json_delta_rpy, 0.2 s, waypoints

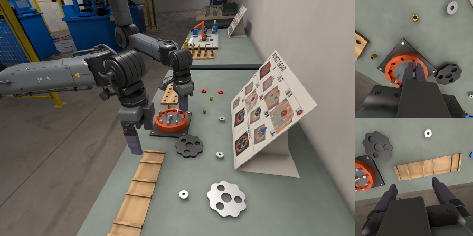R 270 -255 157, 0 0 -100, 0 -100 0, 94. L 344 22 81, 0 0 -100, 55 -83 0, 11. Base. Camera 465 -614 506, -19 78 -59, 98 18 -7

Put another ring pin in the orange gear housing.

{"left": {"position": {"x": -0.1, "y": 0.0, "z": -9.5}, "grip": 0.00}}
